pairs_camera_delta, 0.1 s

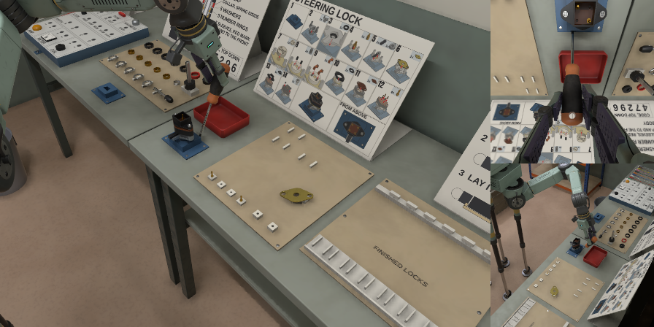R -68 -211 993, 28 50 82, -67 -51 54, 31. Base. Camera 682, 0 -73 -68

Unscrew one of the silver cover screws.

position x=-16 y=+3 z=-18 rotation rx=-5.6 ry=-4.0 rz=+4.5 grip=-6 | base forward=+0 left=+0 turn_left=+0.0
